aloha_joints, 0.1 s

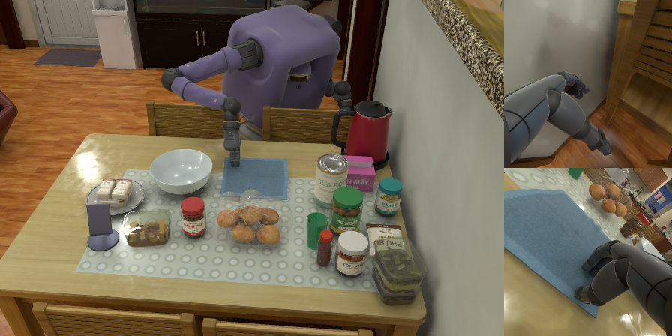R joints -56 69 60 130 42 -70 71, 404 -531 777, 0 -1 -100, 75 -66 0, 31, tips 17 18 106, 26 64 106, 7 64 106. L joints 4 10 -28 131 0 -80 63, 418 82 665, 1 -54 -84, -92 -32 20, 83, tips 17 11 104, 26 -92 107, 7 -92 107. Torso joints 179. Camera 1559 -1418 1794, -62 52 -59, 64 77 0
[0.075, 0.179, -0.483, 2.293, -0.008, -1.394, 1.101, 1.00, 0.017, 0.011, 0.104, 0.026, -0.092, 0.107, 0.007, -0.092, 0.107, -0.977, 1.212, 1.045, 2.264, 0.735, -1.227, 1.232, 0.37, 0.017, 0.018, 0.106, 0.026, 0.064, 0.106, 0.007, 0.064, 0.106, 0.179]

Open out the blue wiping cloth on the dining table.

[0.075, 0.179, -0.483, 2.293, -0.009, -1.394, 1.101, 1.00, 0.017, 0.011, 0.104, 0.026, -0.092, 0.107, 0.007, -0.092, 0.107, -0.937, 1.211, 1.056, 2.289, 0.747, -1.284, 1.234, 0.47, 0.016, 0.011, 0.106, 0.026, 0.067, 0.107, 0.007, 0.067, 0.107, 0.179]
